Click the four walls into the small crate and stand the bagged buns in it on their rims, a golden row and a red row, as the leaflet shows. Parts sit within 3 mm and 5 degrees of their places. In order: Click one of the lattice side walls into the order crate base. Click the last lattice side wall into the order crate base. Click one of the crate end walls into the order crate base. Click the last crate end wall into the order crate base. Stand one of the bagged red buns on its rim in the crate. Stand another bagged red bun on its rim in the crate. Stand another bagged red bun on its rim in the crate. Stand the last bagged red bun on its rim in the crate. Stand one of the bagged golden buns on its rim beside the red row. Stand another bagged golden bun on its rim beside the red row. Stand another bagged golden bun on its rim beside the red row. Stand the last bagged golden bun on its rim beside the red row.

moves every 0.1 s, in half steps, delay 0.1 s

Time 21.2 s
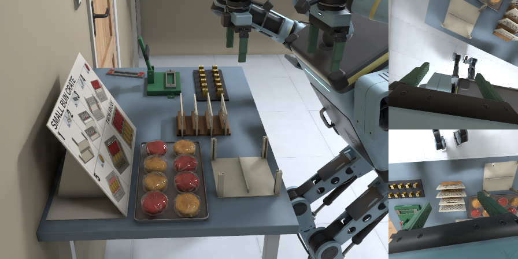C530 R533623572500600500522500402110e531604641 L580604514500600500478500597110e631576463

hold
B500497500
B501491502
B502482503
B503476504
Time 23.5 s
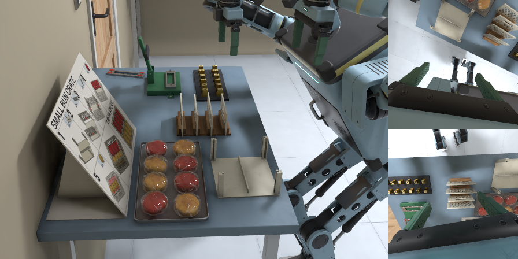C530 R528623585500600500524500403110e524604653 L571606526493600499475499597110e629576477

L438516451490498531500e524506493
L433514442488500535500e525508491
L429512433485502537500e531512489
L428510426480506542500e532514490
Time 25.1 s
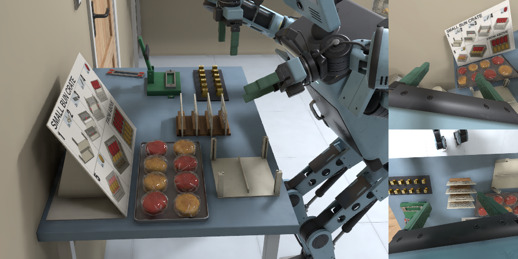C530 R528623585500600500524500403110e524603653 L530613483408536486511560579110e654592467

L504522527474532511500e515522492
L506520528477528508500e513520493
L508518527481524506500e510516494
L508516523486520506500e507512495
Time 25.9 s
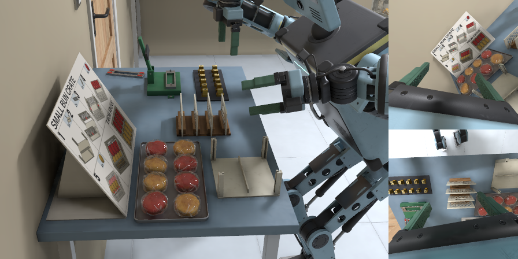C530 R528623585500600500524500403110e524603653 L532620493403524511526582551110e658599464

L500500500
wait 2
L501498498
L500496496498500504500
L498492492496500507500
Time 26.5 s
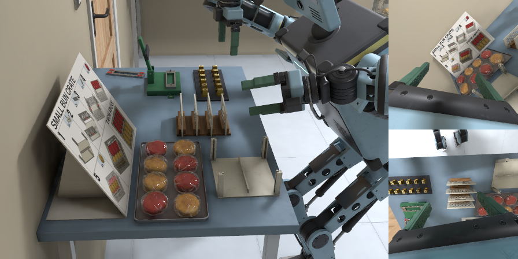C530 R528623585500600500524500403110e524603653 L532620493404524511526582551110e658599465

L494488486494502508500
L494482481492502511500
L493478478492502516500
L493474476491504518500
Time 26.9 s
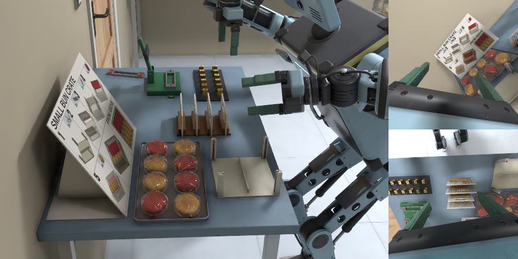C530 R528623585500600500524500403110e524603653 L531617490402518511521586547110e659603462

L490470477489506521500
L490468481487510525500
L487468486486514527500
L488468493485518528500
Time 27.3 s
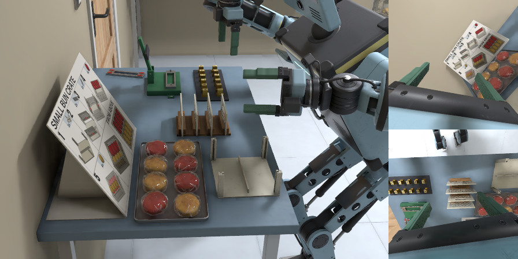C530 R528623585500600500524500403110e524603653 L529611485401503515509592539110e658613458

L486470501483522532500
L485476508480524533500
L482482517476524533500
L480488530473526533500
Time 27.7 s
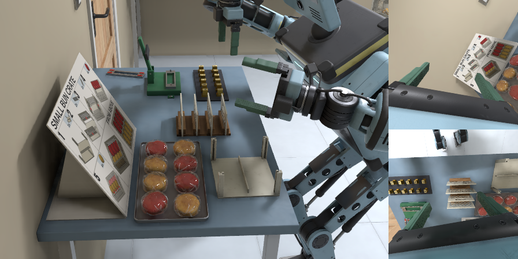C530 R528623585500600500524500403110e524603653 L526605485406484531492596526110e652627452

L476498541469528533500
L474508554467530532500e421560487
L472516566463530532500e414546495
L470520582457532534500e405534500
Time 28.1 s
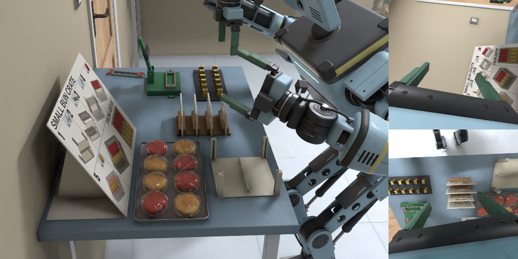C530 R528623585500600500524500403110e524603653 L521604494421472555472596508110e637641449

L469534592455534530500e400526506
L471540602450536530500e393516514
L475548607448538529500e394504521
L478558610444538529500e395492528
